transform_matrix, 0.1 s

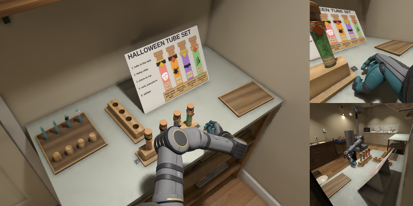R 372 -435 20, 66 37 -65, 51 -86 3, 13, tips 14 21 90, 14 58 92, 5 36 62. Base. Camera -68 138 960, 55 -39 -74, -57 -82 0
matrix: 0.547 0.509 0.664 0.372 0.351 -0.860 0.370 -0.435 0.760 0.031 -0.650 0.020; gripper: 0.013; thumb: 0.014 0.021 0.090; index: 0.014 0.058 0.092; middle: 0.005 0.036 0.062
base: 0.000 0.000 0.000

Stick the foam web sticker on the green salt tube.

matrix: 0.621 0.551 0.557 0.367 0.454 -0.832 0.318 -0.446 0.639 0.055 -0.768 0.023; gripper: 0.014
